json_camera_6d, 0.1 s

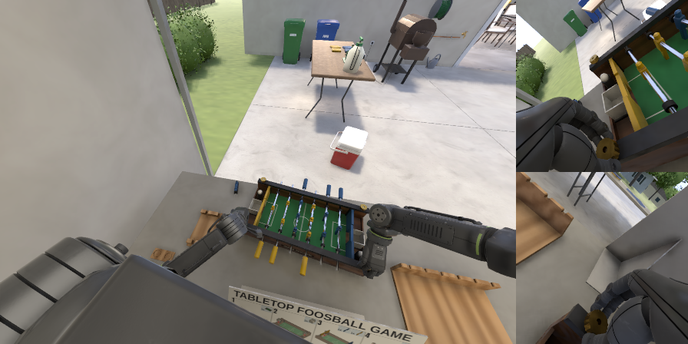R 368 318 580, -1 66 75, -28 72 -64, 22, tips 13 19 104, 21 53 106, 5 54 105, -8 33 55, -18 33 50. L -54 203 682, 0 66 75, -8 75 -66, 20, tips 13 -22 105, 20 -54 106, 5 -55 106, -8 -34 55, -18 -33 50. Base. Camera 746, 0 -66 -75
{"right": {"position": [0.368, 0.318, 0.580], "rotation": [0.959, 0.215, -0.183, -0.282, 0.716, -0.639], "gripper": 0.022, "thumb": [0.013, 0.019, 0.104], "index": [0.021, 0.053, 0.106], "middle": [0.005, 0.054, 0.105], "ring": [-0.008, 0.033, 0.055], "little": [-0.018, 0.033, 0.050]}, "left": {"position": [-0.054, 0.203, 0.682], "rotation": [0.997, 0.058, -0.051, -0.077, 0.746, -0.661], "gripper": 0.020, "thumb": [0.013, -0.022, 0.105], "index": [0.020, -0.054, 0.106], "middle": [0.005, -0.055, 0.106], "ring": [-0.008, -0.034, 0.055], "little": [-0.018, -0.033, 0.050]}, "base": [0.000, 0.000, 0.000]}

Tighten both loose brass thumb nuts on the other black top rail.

{"right": {"position": [0.368, 0.318, 0.580], "rotation": [0.866, 0.378, -0.327, -0.500, 0.646, -0.578], "gripper": 0.020, "thumb": [0.013, 0.018, 0.104], "index": [0.020, 0.052, 0.105], "middle": [0.005, 0.049, 0.105], "ring": [-0.008, 0.033, 0.055], "little": [-0.018, 0.033, 0.049]}, "left": {"position": [-0.054, 0.204, 0.682], "rotation": [0.922, 0.291, -0.257, -0.388, 0.689, -0.612], "gripper": 0.005, "thumb": [0.013, -0.031, 0.102], "index": [0.019, -0.049, 0.104], "middle": [0.005, -0.050, 0.104], "ring": [-0.008, -0.034, 0.054], "little": [-0.018, -0.033, 0.049]}, "base": [0.000, 0.000, 0.000]}
